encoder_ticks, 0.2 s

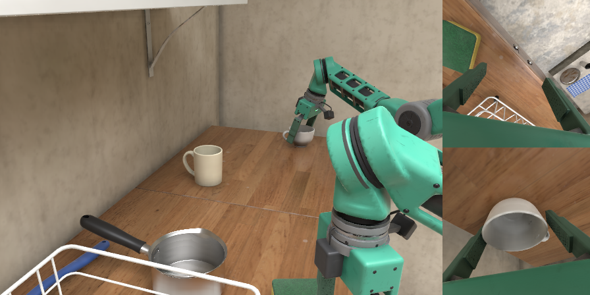R joints 77 11 39 55 153 107 122, 174 -833 37, 20 -25 -95, 78 62 0, 104. L joints -23 11 32 75 106 163 130, 475 31 87, 0 0 -100, 0 100 0, 104. Torso joints 325. Base. Camera 716 387 483, -20 -91 -35, -98 21 0
2922,2172,2496,2672,3794,3270,3431,104,1783,2171,2410,2905,3256,3908,3521,104,325,0,0,2048

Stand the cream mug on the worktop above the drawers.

2922,2172,2498,2672,3792,3274,3430,104,1783,2171,2410,2905,3256,3908,3521,104,325,0,0,2048
